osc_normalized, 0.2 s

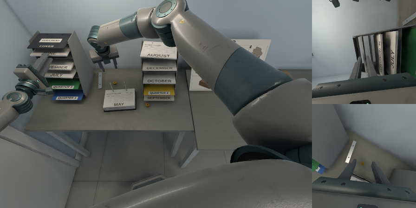R 817 34 142, 37 2 -93, 6 -100 1, 61. L 824 295 271, 95 -31 0, 0 0 -100, 17. Base. Camera 125 -20 715, 53 -18 -83, -31 -95 0

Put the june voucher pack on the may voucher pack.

[0.000, 0.000, 0.000, 0.000, 0.000, 0.000, 0.05, 0.077, -0.025, 0.001, 0.000, 0.000, 0.000, 0.73, 0.000, 0.000, 0.000]
